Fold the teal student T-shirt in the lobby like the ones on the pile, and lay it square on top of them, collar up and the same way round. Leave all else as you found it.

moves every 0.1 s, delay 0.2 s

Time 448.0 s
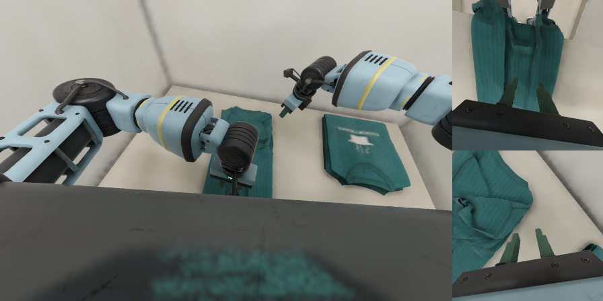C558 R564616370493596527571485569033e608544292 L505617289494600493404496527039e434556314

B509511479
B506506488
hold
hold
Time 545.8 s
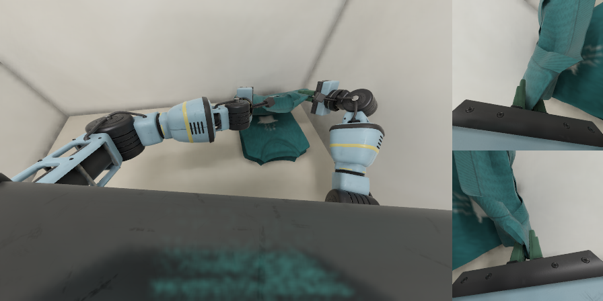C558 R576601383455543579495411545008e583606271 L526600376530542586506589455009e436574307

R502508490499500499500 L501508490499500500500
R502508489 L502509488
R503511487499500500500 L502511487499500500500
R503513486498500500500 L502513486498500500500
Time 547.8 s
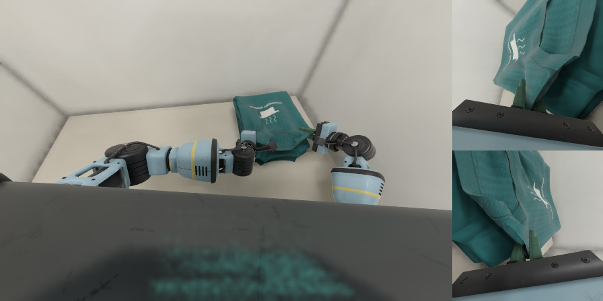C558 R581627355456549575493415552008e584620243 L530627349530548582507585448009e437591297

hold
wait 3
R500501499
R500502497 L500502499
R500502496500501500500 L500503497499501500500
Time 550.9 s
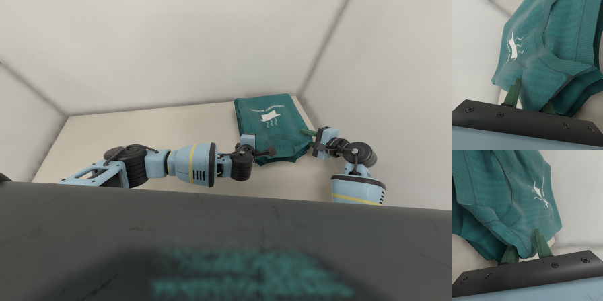C558 R581628352458549576495415552029e583621238 L530628346532549581505585447029e435592296

R502500494 L500500492
R502500493 L500500491
R502500491 L499500491
R502500491 L499500490
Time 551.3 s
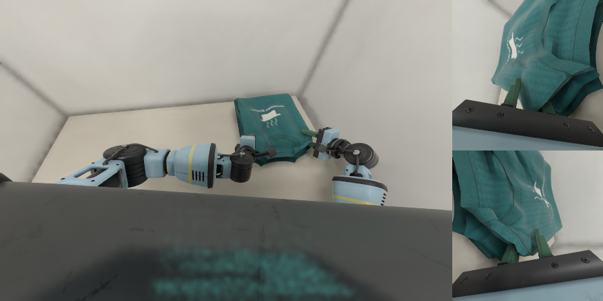C558 R581628349458549576495415552029e583621236 L530627343532548581506585447029e435592296

R502500490 L500500488
R502500489 L500501487
R502500489e498501491 L500500486
R502501488e498501491 L499500487
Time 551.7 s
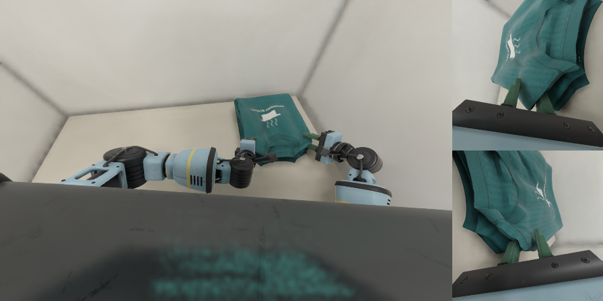C558 R582627345458549576495415552029e584622232 L530627339532548581505585447029e435594295

R502500488e500501490 L499500487
R503501487e501501489 L499501486
R503500487e501501489 L500500485
R502500487e501500489 L500500485
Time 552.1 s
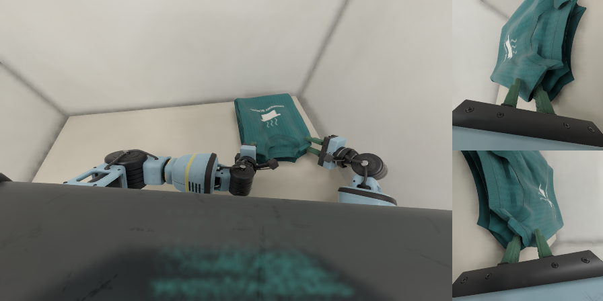C558 R583628340458549576495415552029e583623227 L529627333532548581505585447029e435595294

R502500488e501500490 L500500486
R503500488e501500490 L499500487
R503500488e501500490 L499501487
R502500489e500499490 L500500487
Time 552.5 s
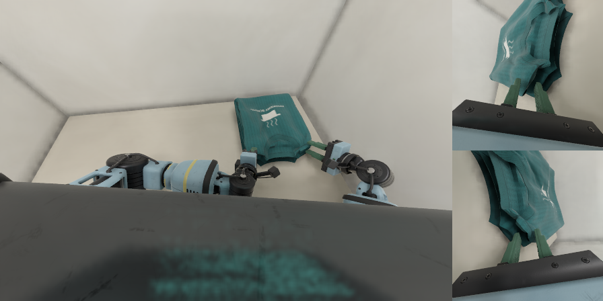C558 R584628334458549576495415552029e584623222 L529627326532548581505585447029e435597292

R502501490e500499491 L500500487
R502500490e500499492 L500500488
R502500491 L500501490
R502500492 L500500491
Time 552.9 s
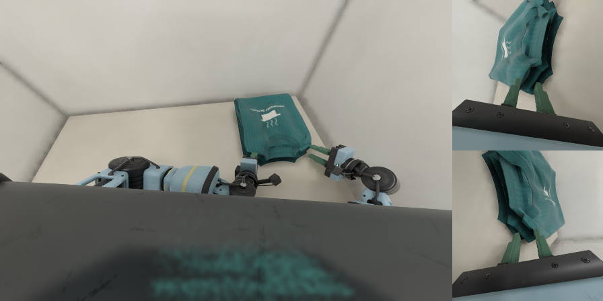C558 R586628329458549576495415552029e584623217 L529627321532549581505585447029e435599291

R502501493 L500500492
R502500494 L500500492
R501500496 L500501495
hold
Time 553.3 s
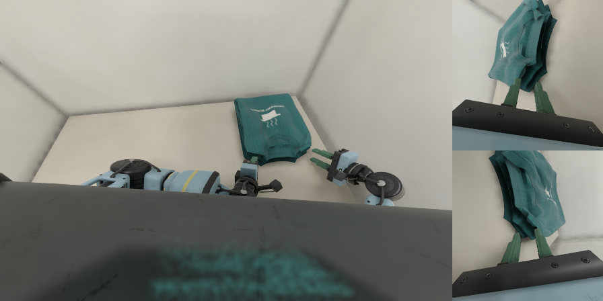C558 R586628326458549576495415552029e584622214 L529627317532548581505585447029e436600289

R500500500 L500500500
hold
R500500500500500500506 L500500500500500500506
R500498498 L499498498
R499495496499500500514 L498494496500500500510
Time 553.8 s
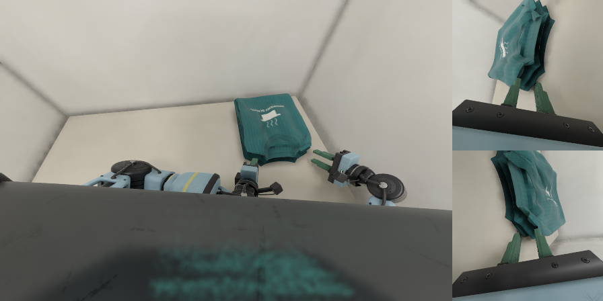C558 R587628325458549576495415552029e584622214 L529627316532548581505585447029e436600289

R498491495 L496491494
R498489495500500500511 L496489493500499500512
R498488494 L495488492e501497503
R498487493500500500513 L495487490500499501513
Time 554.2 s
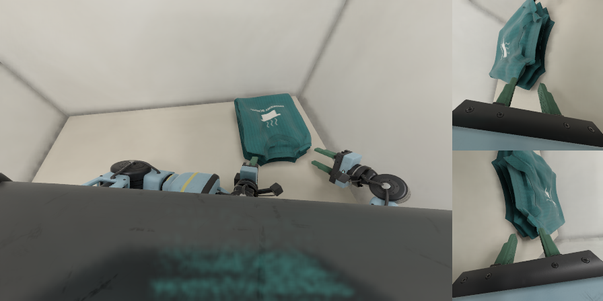C558 R586625324458550576495415553052e585622213 L527625314532548581506585447051e435600289

R499485492500501500500e498500497 L495486490
R499485492500501500513 L495485489500499500513
R498485492 L494485489500499500500
R497486491500500500512 L494485489500499501512
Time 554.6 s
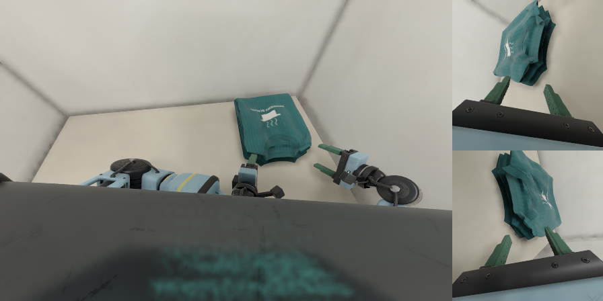C558 R585619320459550576496415553076e585622211 L525618310531549582506585447076e436599290

R498485492 L494485489
R498486493500500500510 L495486490500499500509
R498487493 L495487491
R498488493500501500506 L495488492500499500507
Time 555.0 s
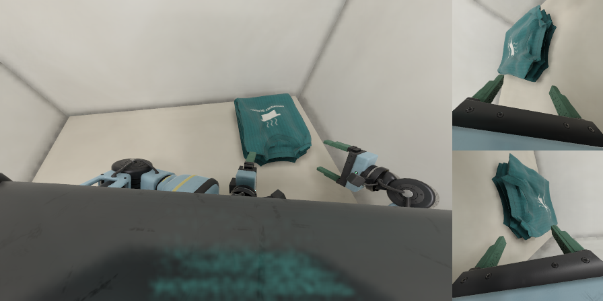C558 R585612317459550576496415553101e586621210 L523612304530549582506585447101e437599290

R498490494e498501500 L496490493
R499492496 L497492494
R499494498 L498495496
hold
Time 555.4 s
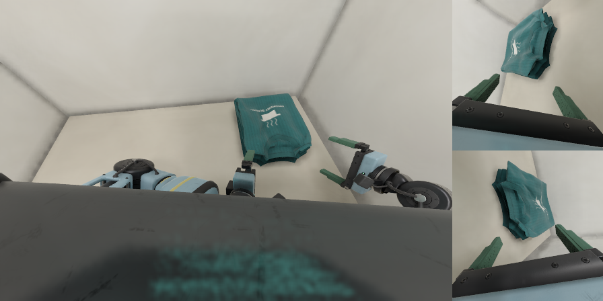C558 R584607314460550577496415553110e586621210 L521607301529549582506585447110e439600290

hold
L500500500
hold
hold
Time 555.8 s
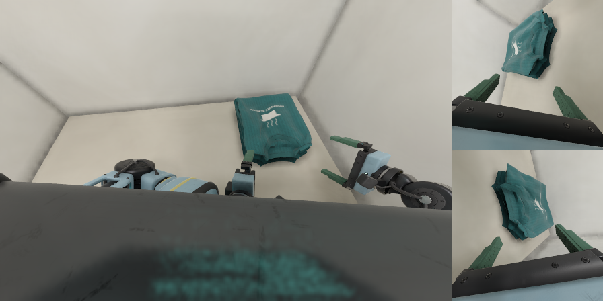C558 R583606313460550577496415553110e587621210 L520606300529549582506585447110e439599290

hold
hold
hold
hold
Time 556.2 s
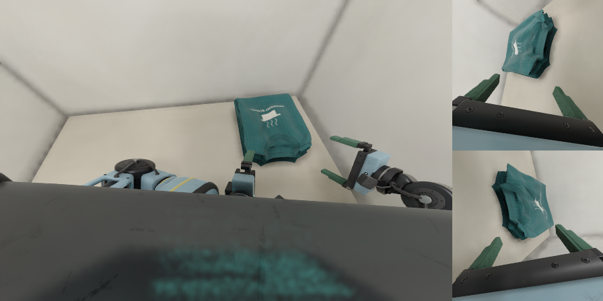C558 R583606313460550577496415553110e587621210 L520606300529549582506585447110e439599290

hold
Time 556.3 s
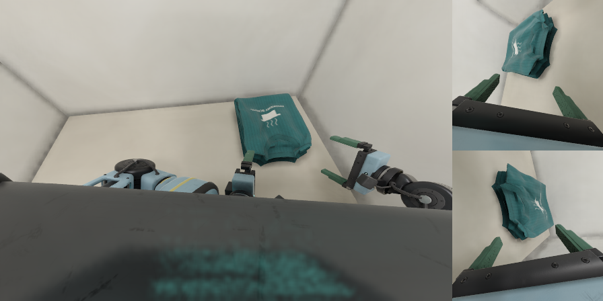C558 R583606313460550577496415553110e587621210 L520606300529549582506585447110e439599290

hold
hold
hold
hold
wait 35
done
